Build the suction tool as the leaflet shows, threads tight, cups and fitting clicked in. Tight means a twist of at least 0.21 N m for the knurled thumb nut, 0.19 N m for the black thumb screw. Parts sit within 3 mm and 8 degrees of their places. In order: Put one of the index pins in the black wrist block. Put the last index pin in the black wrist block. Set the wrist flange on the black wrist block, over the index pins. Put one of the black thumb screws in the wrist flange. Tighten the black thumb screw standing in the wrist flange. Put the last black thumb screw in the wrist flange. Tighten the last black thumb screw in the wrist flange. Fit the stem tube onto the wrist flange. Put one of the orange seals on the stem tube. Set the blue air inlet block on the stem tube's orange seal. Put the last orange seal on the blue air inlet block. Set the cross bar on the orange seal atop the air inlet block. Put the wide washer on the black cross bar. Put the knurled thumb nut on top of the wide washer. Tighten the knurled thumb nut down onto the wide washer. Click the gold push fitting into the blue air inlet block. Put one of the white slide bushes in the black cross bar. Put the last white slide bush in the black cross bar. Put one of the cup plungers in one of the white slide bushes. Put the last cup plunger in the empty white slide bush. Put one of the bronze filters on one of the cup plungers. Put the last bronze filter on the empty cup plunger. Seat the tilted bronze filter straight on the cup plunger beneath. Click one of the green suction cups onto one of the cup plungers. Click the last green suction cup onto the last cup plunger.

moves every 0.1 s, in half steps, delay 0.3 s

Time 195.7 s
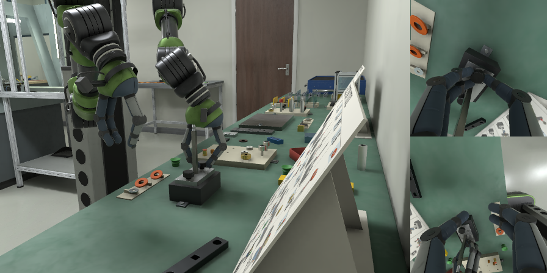C513 R458533414500600500417500555035t500474645i512526647m488526647e416528489 L498557445493599491599506488014t500516644i512483646m488487645e473497538

L502496499495612498500t500495498i500504499m500503499
L504496500495556498500t500501500i500499500m500498500
L504496503497480499500t500502500i500498500m500497500
L505498504498416501500t500503500i500497500m500497500
L503498505498372501500
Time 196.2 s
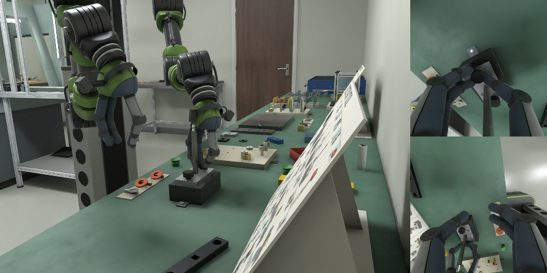C513 R458533415500600500417500555035t500474645i512526647m488526647e416528489 L497557445488599501549506413015t500516644i512482646m488487645e477505545

L501498506499350498500t500502500
L500496504498342496500i500500499
L499494503500348496500
L500494504500388496500i500499500m500497500
L500494504500434496500t500502501m500496501
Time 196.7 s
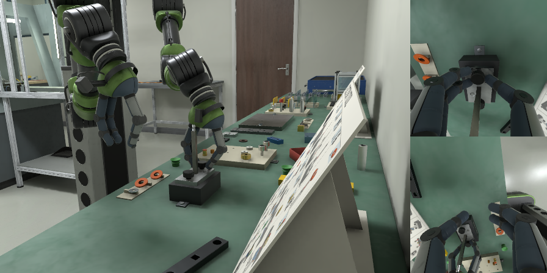C513 R458533415500600500417500555035t500474645i512526647m488526647e416528489 L497557445489599494590507458022t500520644i512479646m488483646e475503543

L501496506m500496501
Lt500502501m500497501
Lt500502501m500498500
hold
Lt500497501i500503501m500504500
